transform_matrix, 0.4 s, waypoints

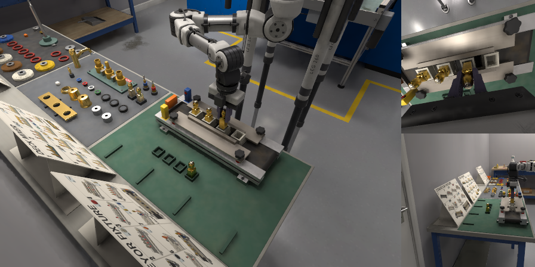R 585 11 148, 0 0 -100, 1 100 0, 21. Base. Camera 1120 324 715, -54 -42 -73, -61 79 0
matrix: -1.000 0.014 0.003 0.585 0.014 1.000 -0.001 0.011 -0.003 -0.001 -1.000 0.148; gripper: 0.021
base: 0.000 0.000 0.000

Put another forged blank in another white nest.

matrix: -1.000 0.014 0.002 0.584 0.014 1.000 -0.002 0.011 -0.002 -0.002 -1.000 0.140; gripper: 0.000
